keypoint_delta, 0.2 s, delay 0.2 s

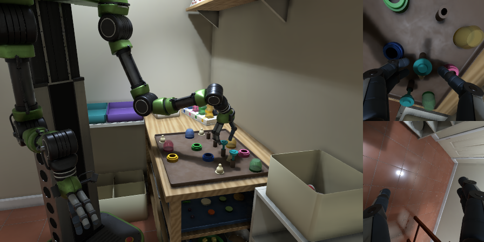R -268 494 553, 46 73 -50, 50 -68 -54, 126, tips 0 -75 146, 12 74 147, -12 74 147. L 204 459 1078, 0 100 0, 87 0 50, 53, tips 0 36 145, 12 -35 146, -12 -35 146. Base. Camera 1350, 0 32 95, 100 0 0

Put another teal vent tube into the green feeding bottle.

R500500500i500500500m500500500 L500506500504499502496500497t500500500i500500500 B500500500
